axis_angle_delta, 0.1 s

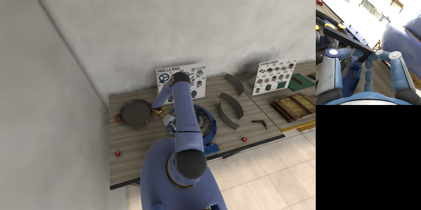R 259 -87 97, -87 -47 -16, -48 88 4, 12, tips 0 -21 133, 3 7 132, -11 7 130. Base. Camera 11 133 808, 57 -15 -81, -25 -97 0

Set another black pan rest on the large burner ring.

position: 0.0 0.0 -0.5; rotation: -0.36 -0.91 0.19 0.2; gripper: 0.0; thumb: 0.0 1.0 -0.6; index: -0.2 -1.1 -0.5; middle: 0.1 -0.4 -0.2
base: 0.0 0.0 0.0
